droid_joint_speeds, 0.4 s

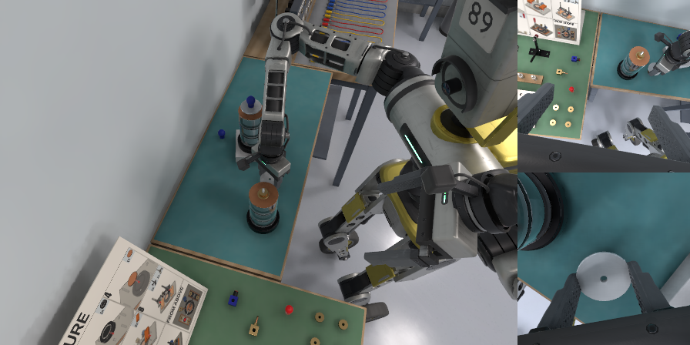R joints 95 45 -112 117 -96 72 44, 374 -166 45, 0 0 -100, 48 -88 0, 55. L joints 147 65 -85 128 -56 88 -139, 291 170 426, 50 -32 -80, -54 -84 0, 110. Torso joints 441. Base. Camera 511 325 867, -11 -53 -84, -98 21 -1

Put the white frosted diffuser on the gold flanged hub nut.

[0.43, -0.03, 0.26, 0.03, 0.53, 0.36, -0.03, 0.53, 0.00, 0.00, 0.00, 0.00, 0.00, 0.00, 0.00, 0.00, 0.000, 0.000, 0.000, 0.000]
